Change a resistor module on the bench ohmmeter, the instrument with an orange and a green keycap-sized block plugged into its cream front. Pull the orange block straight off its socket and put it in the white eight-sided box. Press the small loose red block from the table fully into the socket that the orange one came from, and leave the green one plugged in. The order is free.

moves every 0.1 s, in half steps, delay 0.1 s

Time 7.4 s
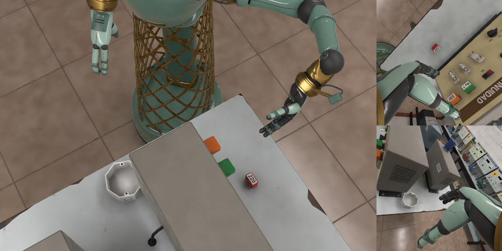C566 R444752409500600500475500403081t513490603i518589604m503590605e421716481 L534780376417500444500400500077t513504605i518416606m503413606e566774454

L472518506500508500500t500500499i500501499m500504499
L468518504500508500500t500498499i500503499m500504499
R498500504 L466516500498508500500t500497500i500504500m500505500
L466516498500508500500t500496500i500505500m500506500
L468516498500510500500t500495500i500506500m500506500
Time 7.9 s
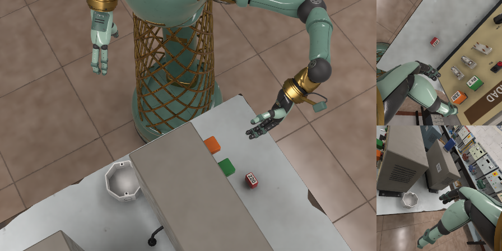C566 R444752409500600500475500403081t513490603i518589604m503590605e421716481 L526785376413500450500400500067t513500605i518421605m504420605e566773454

L468514498500510500500t500492500i500505500m500509500
L468510496500508500500t500496500i500505500m500505500
L468508496500508500500t500496500i500506500m500505500
L470506494500510500500t500496500m500505500
L472506494500508500500i500505500
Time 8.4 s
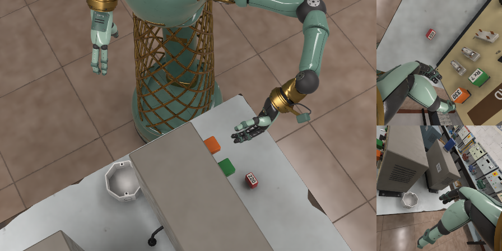C566 R444752409500600500475500403081t513490603i518589604m503590605e421716481 L517789374409500458500400500052t513493605i518429605m504429605e564768449

L474504494498506500500t500496500i500505500m500505500
L476502494498508500500t500496500
L480500494500506500500t500492500i500505500
L482498494500504500500t501480497i500512498m500506499
L488498498t500497500i500502500m500502500
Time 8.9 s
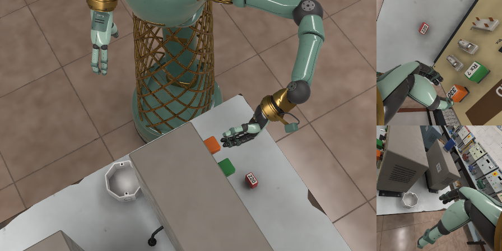C566 R444752409500600500475500403081t513490603i518589604m503590605e421716481 L511789371407500464500400500038t513486605i518436605m504435605e560763444

Lt500504500i500497500m500499500
L498498506500500500500i500493501m500497501
hold
hold
hold
L496500502i500501500m500501500
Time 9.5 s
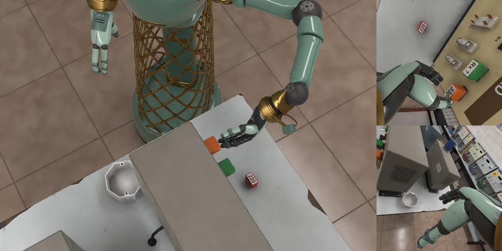C566 R444752409500600500475500403081t513490603i518589604m503590605e421716481 L510789371406499465500400500039t513486604i518435605m504435605e560762442

L494498500t500498500
L492498500t500499500
L488498498
L486496496t500495499i500504499m500502499
L486496496t500499500i500502500m500502500
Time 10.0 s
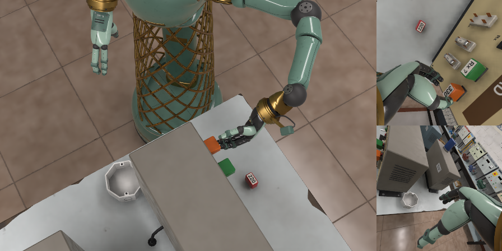C566 R444752409500600500475500403081t513490603i518589604m503590605e421716481 L508789370406499465501400500037t513485604i518436605m504435605e559761441

L484498496t500493499i500504499m500503499
L484498494t500501500i500499500m500499500
L486498496i500499500m500501500
L488500498m500500501
hold
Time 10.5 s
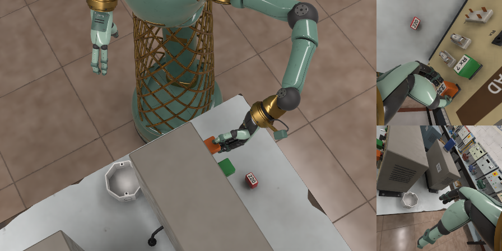C566 R444752409500600500475500403081t513490603i518589604m503590605e421716481 L505789367406499465500400500032t513482604i518438605m504437605e556759438

L498498502
hold
hold
Lt500497501i500503501m500505500
Lt500496501i500504501m500506500
Lt500496500i500504500
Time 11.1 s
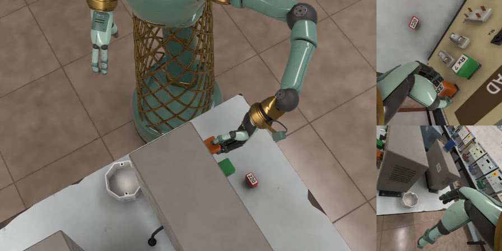C566 R444752409500600500475500403081t513490603i518589604m503590605e421716481 L504789367406499465500400500033t513483604i518438605m504438606e556759438

Lt500495500i500507500m500506500
Lt500495500i500507500m500506500
Lm500506500
Lt500495500i500507500m500506500
Lt500500499i500507499m500501499
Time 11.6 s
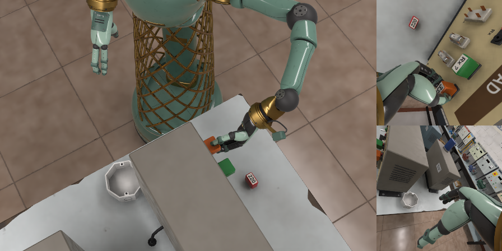C566 R444752409500600500475500403081t513490603i518589604m503590605e421716481 L504789367406499465500400500018t513478605i518446606m504447606e556759438

Lt500492498i500506498m500504498
Lt502476491i499515493m500509495
Lt504463482i499523488m500514493
Lt505460479i499525487m501515493
Li499525487
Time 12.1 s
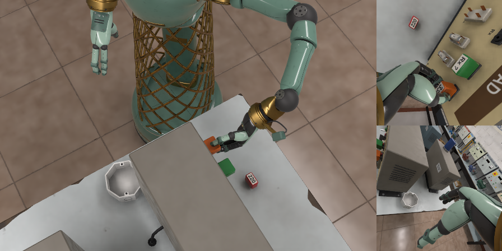C566 R444752409500600500475500403081t513490603i518589604m503590605e421716481 L504789366406500465500400500014t513476604i517449605m503449605e556759438

Lt506462479
hold
hold
hold
hold
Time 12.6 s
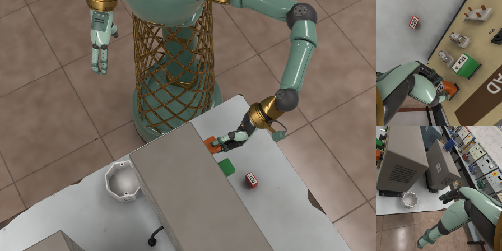C566 R444752409500600500475500403081t513490603i518589604m503590605e421716481 L504789367406500465500400500013t514475604i518449605m506449605e556759438

L502498504
L504498504
L506498506
L508498508
L510498510
L514498512
